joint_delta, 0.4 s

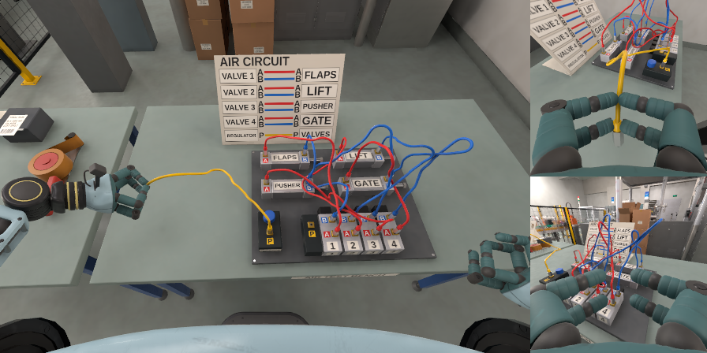R joints -43 109 -54 107 74 92 85, 285 -426 1057, 89 45 -10, 45 -89 0, 26, tips 19 -21 109, 19 21 109, -19 21 109, -19 -21 109. L joints -19 52 6 101 112 -60 8, 425 279 1008, 37 -79 -49, -90 -43 0, 0, tips 19 7 108, 19 -8 109, -19 -12 108, -19 9 106. Torso joints 853. Base. Head 0 57. Camera 122 0 1540, 54 0 -84, 0 -100 0

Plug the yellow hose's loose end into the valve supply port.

R500500501500501499500499i500499500m500500500r500500500 L366343639583611521414500t500491493i500513489m500512491r500491494 B500500500 E499500
